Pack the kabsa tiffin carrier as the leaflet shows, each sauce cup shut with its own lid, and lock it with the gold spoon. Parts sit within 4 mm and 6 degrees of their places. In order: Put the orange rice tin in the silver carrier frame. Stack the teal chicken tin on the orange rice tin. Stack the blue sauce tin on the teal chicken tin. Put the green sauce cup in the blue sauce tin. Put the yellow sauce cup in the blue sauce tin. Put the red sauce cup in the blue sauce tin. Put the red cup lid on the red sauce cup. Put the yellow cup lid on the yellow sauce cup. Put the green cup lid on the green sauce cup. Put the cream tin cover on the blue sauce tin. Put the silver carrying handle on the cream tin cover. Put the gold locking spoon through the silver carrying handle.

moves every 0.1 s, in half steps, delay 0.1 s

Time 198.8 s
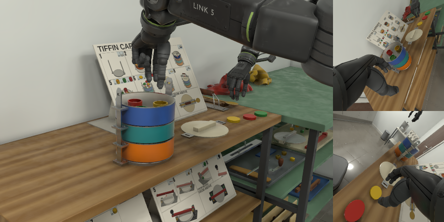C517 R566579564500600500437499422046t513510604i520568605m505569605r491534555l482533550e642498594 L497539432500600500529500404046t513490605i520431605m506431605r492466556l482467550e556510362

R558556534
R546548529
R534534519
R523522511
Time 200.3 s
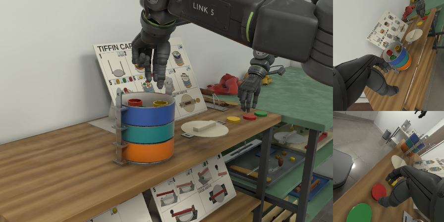C517 R579592571500600500437500422046t513510604i520568605m505569605r491534555l482533550e644496593 L497539432500600499529499404046t513490605i520431605m506431605r492466556l482467550e556510362

Rt500498500i499503500m500502500
R502500498500496500500t500495500i499506500m500505500
R504502501500494500500t500495500m500505500
R504506501500490500500
R504508499500488500500
R503510496500486500500
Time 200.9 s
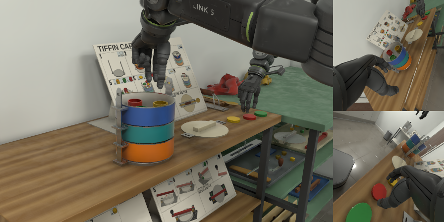C517 R579592571500600500439500420055t513505604i519574605m505574605r491534555l482533550e644497593 L497539432500600499529499404046t513490605i520431605m506431605r492466556l482467550e556510362

R501510496502484500500
R500510498502484500500
R500512498502488500500
R502512498500492500500
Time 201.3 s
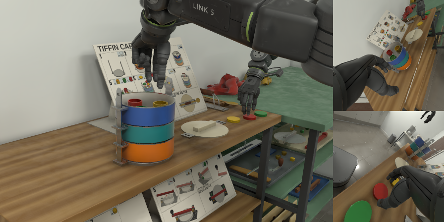C517 R579594571500600500447500415056t513505604i519574605m505574605r491534555l482533550e642500593 L497539432500600499529499404046t513490605i520431605m506431605r492466556l482467550e556510362

R503514496
R502514498
R502512498
R502510500
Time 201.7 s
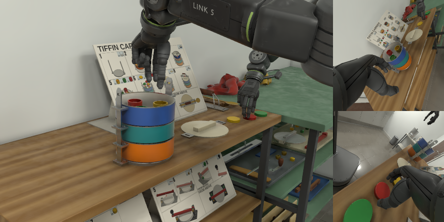C517 R579597571500600500450500414056t513505604i519574605m505574605r491534555l482533550e642502593 L497539432500600499529499404046t513490605i520431605m506431605r492466556l482467550e556510362

R504508501
hold
hold
hold
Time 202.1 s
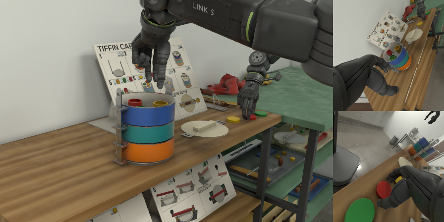C517 R579598571500600500450500414056t513505604i519574605m505574605r491534555l482533550e641503593 L497539432500600499529499404046t513490605i520431605m506431605r492466556l482467550e556510362

Rt500504500i500496500m500497500
Rt500506500i500494500m500495500
Rt500506500m500495500
Rt500505500i500495500m500495500
Rt500504500i500495500m500495500
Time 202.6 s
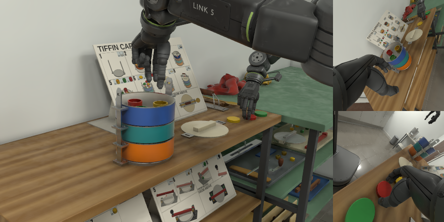C517 R579598571500600500450500414047t513510604i519569605m505570605r491534555l482533550e641503593 L497539432500600499529499404046t513490605i520431605m506431605r492466556l482467550e556510362

Rt500504500i500495500m500495500
Rt500499500i500501500m500495500
Rt500505500i500499500m500499500
Rt501513499i500495500m500496499r500500498l500500499
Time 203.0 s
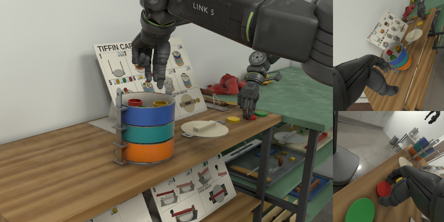C517 R579598571500600500450500414043t513510604i520566605m505565605r491534555l482533550e641503593 L497539432500600500529499404046t513490605i520431605m506431605r492466556l482467550e556510362

Rt501522496i499490499m500492498l501500498
Rt502522495i499490498m500490497r500500498
Rt501517497m500491498r500500498l501500498
Rt501509499i500494499m500494499r500500498l500500498
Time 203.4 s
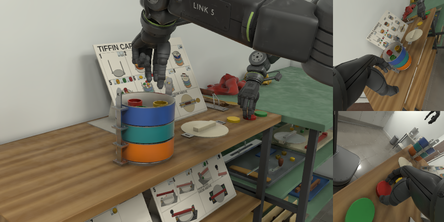C517 R579598571500600500450500414037t513515604i520564605m505564605r491534553l483533548e641503593 L497539432500600500529500404046t513490605i520431605m506431605r492466556l482467550e556510362

Rt501506499i500496500m500496499r500500498
R502500498r500501498l500501499
R500496500
R500490500
R500486500
R500482498t500506500i500496500m500496500r500499501l500500501
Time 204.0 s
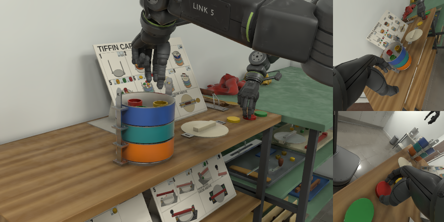C517 R579597571500600500450500414034t513516604i520563605m505563605r491535551l482534546e641502593 L497539432500600500529499404046t513490605i520431605m506431605r492466556l482467550e556510362

R502480498t500505500i500497500m500497500
R502480498t500506500i500496500m500496500
R502484498t499500501m500498501r500500504l500499504
R500488498t499501501i500496500m500497501r500500504
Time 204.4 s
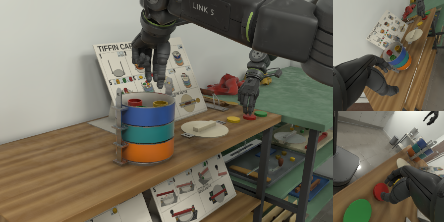C517 R579594571500600500450500414022t513523604i520558605m505558604r491534552l482534547e642500593 L497539432500600499529499404046t513490605i520431605m506431605r492466556l482467550e556510362

R500492498t499502501i500496501m500496501
Rt500504500i500496500m500495500
Rt500505500i500495500m500495500
Rt500505500i500494500m500495500
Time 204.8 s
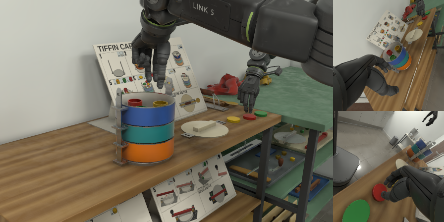C517 R579593571500600500450500414015t513526605i520554606m505554605r491534556l482533550e642499593 L497539432500600499529499404046t513490605i520431605m506431605r492466556l482467550e556510362

Rt500504500i500495500m500495500
Rt500505500i500494500m500495500
Rt500505500i500494500m500495500
Rt500497500i500501500m500503500
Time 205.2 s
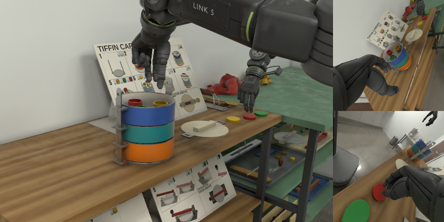C517 R579593571500600500450500414005t513530605i520548606m505549605r491534556l482533550e642499593 L497539432500600499529499404046t513490605i520431605m506431605r492466556l482467550e556510362

Rt500490500i500511500m500510500
R504500499t500484500i500515500m500516500
R504502501t500482500i500519500m500518500
R504504501498500502500t500481500i500519500m500518500
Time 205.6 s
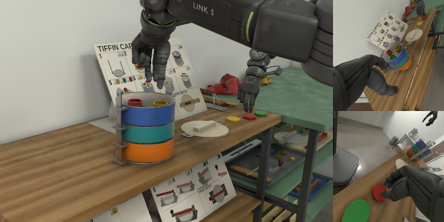C517 R579593571500600500450500414018t513524605i520554606m505555606r491534556l482533550e642499593 L497539432500600499529499404046t513490605i520431605m506431605r492466556l482467550e556510362

R504504501t500485500i500515500m500514500
R504504501i500509499
R504504501
hold
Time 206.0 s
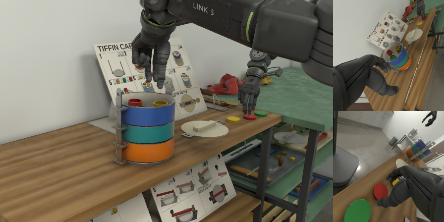C517 R579594571499600499450499414054t513506605i520572606m505573606r491534556l482533550e642500593 L497539432500600499529499404046t513490605i520431605m506431605r492466556l482467550e556510362

R504502501498500500500
hold
hold
hold
